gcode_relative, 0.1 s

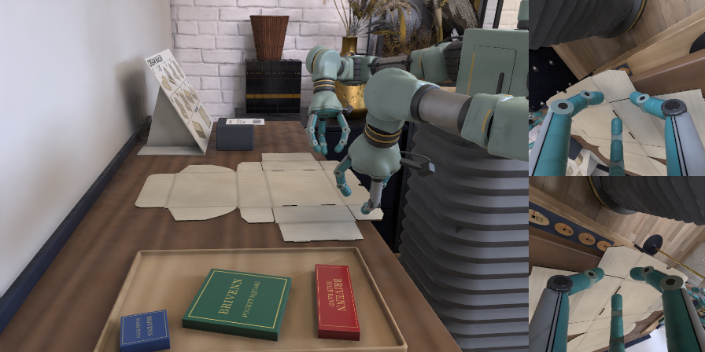R 416 -172 45, 0 43 -90, 0 90 43, 44, tips 0 -30 147, 26 15 147, -26 15 147. L 419 164 45, 0 -43 -90, 1 90 -43, 44, tips 0 30 147, 26 -15 146, -26 -15 147. Base. Camera 681 941 370, -8 -94 -34, -100 9 1

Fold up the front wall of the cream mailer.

T1 G91 G1 X-6.0 Y16.7 Z-0.8 A-4.1 B-4.0 C2.8 S44.9
T2 G91 G1 X16.7 Y-13.7 Z-1.0 A2.8 B-1.8 C-7.9 S45.0
